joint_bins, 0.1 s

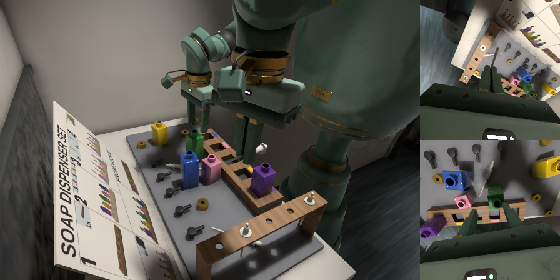R joints 37 29 -50 100 91 -127 86, 415 -173 159, 0 0 -100, 13 -99 0, 56. L joints 106 24 -122 87 -96 77 -125, 489 141 282, 0 1 -100, 34 -94 -1, 3. Torso joints 516. Base. Camera 687 368 493, -42 -73 -54, -88 48 4

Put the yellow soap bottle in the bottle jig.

128 133 132 123 128 132 114 130 128 128 128 128 128 128 128 1 128 128 128 128
